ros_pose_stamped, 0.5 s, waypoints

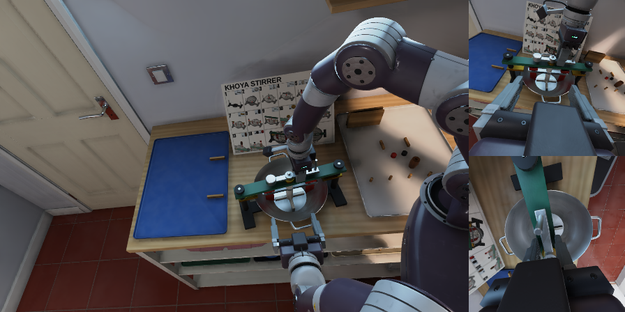R 394 -319 172, 0 0 -100, -42 91 0, 32. L 381 -131 228, 29 -87 -40, -95 -32 0, 94. Base. Camera 339 147 937, 29 -52 -80, -95 -26 -18
right_pose: {position: {x: 0.3938, y: -0.3190, z: 0.1716}, orientation: {x: 0.214, y: -0.977, z: 0.000, w: 0.001}}
right_gripper: {position: 0.0324}
left_pose: {position: {x: 0.3812, y: -0.1308, z: 0.2281}, orientation: {x: 0.678, y: -0.488, z: 0.446, w: 0.320}}
left_gripper: {position: 0.0940}
base: {forward: 0.0000, left: 0.0000, turn_left: 0.000}

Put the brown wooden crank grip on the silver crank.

right_pose: {position: {x: 0.3925, y: -0.3210, z: 0.2157}, orientation: {x: 0.214, y: -0.977, z: -0.001, w: 0.001}}
right_gripper: {position: 0.0374}
left_pose: {position: {x: 0.3813, y: -0.1311, z: 0.2281}, orientation: {x: 0.679, y: -0.488, z: 0.445, w: 0.320}}
left_gripper: {position: 0.0505}
base: {forward: 0.0001, left: 0.0000, turn_left: 0.000}
